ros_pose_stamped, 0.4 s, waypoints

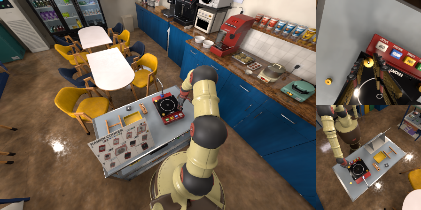R 591 -262 103, -1 0 -100, -57 82 0, 24. Base. Head -19 53. Camera 48 162 1014, 57 -20 -80, -33 -95 0
pose: {position: {x: 0.5907, y: -0.2624, z: 0.1031}, orientation: {x: 0.297, y: -0.955, z: 0.001, w: 0.003}}
gripper: {position: 0.0241}
base: {forward: 0.0000, left: 0.0000, turn_left: 0.000}
head: {pan: -0.332, tilt: 0.923}

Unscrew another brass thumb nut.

pose: {position: {x: 0.5918, y: -0.2612, z: 0.1025}, orientation: {x: 0.702, y: -0.712, z: -0.003, w: 0.000}}
gripper: {position: 0.0152}
base: {forward: 0.0002, left: 0.0005, turn_left: 0.000}
